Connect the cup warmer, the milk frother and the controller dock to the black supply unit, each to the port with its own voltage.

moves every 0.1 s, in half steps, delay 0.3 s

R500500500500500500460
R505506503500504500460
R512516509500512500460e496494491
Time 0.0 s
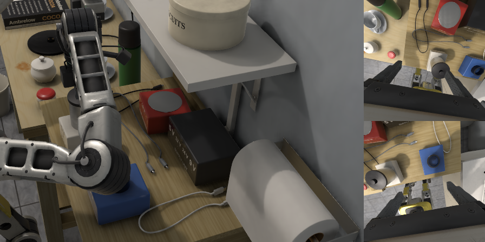C540 R459674463500600499538500408110e476652401 L452672537500600500539500408110e398631583

R527532516502526498460e488482481
R542548525503540497461e487478483
R554564532503550497500e497494495
R562574536505556497500e505510505
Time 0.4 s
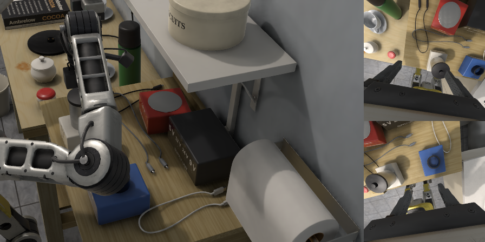C540 R461676464500600500532500405052e475651401 L452672537500600500539500408110e398631583

R563578538507560497500
R563578542505562495500
R563580542505562495500
R563580542507562497500
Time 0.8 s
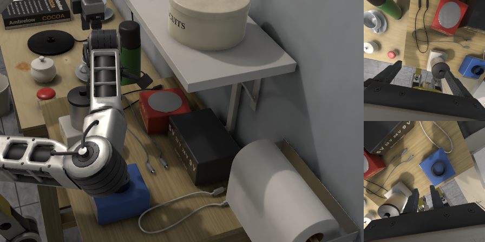C540 R473690471502600502495502400029e474650400 L452672537500600500539500408110e398631583

R561580540509562498500
R561578538509562498500
R561574538509558498500
R558570537507554497500
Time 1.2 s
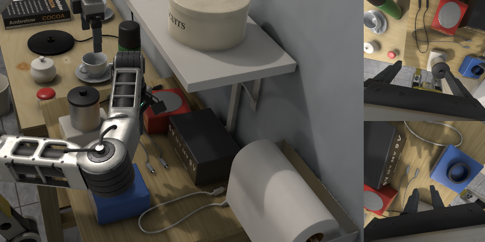C540 R484705479505600503456505410029e478656406 L452672537500600500539500408110e398631583

R545556528505544497500
R529538518504530499500
R516520512504516499500
hold
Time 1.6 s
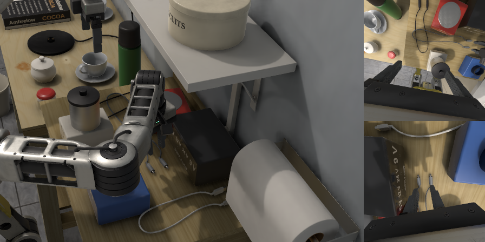C540 R498723488508600505420510440029e481664413 L452672537500600500539500408110e398631583

hold
R500500500
R502510500
R502522502
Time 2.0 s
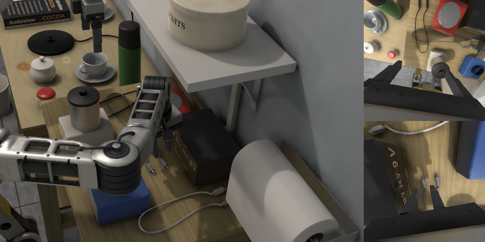C540 R501726490509599507415511449029e481666416 L452672537500600500539500408110e398631583

R503534505
R505538505500498500500
R503536505
R502526502
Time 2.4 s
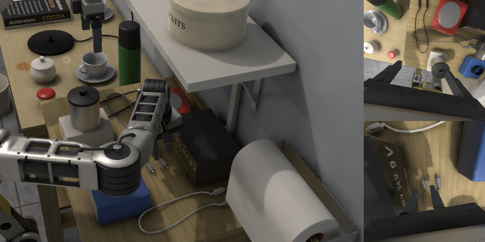C540 R502730490510599507415512449029e481667416 L452672537500600500539500408110e398631583

R500514500
R502504500
hold
R500500500
